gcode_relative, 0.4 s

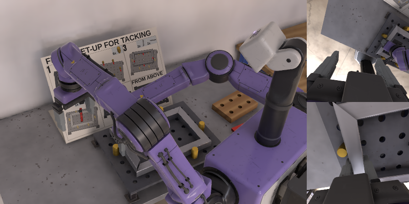R 509 84 91, 0 1 -100, -28 -96 -1, 30. L 519 276 376, 0 0 -100, 0 -100 0, 94. Base. Camera -240 762 1226, 51 -55 -66, -71 -70 3

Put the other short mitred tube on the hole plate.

T1 G91 G1 X-0.2 Y0.5 Z-12.6 A0.0 B0.0 C0.0 S0.5
